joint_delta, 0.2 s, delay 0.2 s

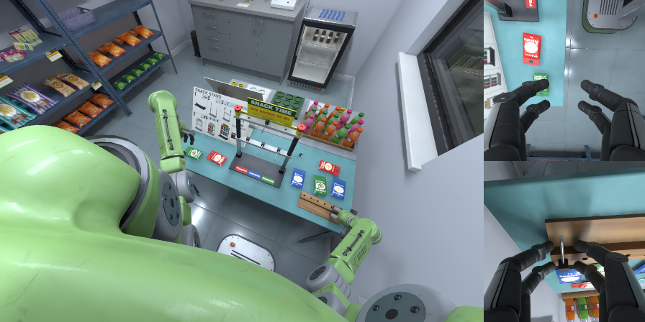R joints 32 -15 34 56 38 -62 -111, 487 -366 31, 49 3 -87, 4 100 6, 28, tips 18 -22 147, 18 22 146, -18 22 147, -18 -22 146. L joints 39 -18 83 44 54 -140 15, 404 463 288, 0 0 -100, -100 0 0, 45, tips 18 31 146, 18 -30 146, -18 -30 146, -18 30 146. Torso joints 835. Base. Camera 95 28 916, 47 21 -86, 40 -92 0

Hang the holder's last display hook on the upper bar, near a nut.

R503500500500502498498489t500503500i500492500m500491500r500510500 L500500500500500500500499t500500500i500500500m500500500r500499500 B500500500
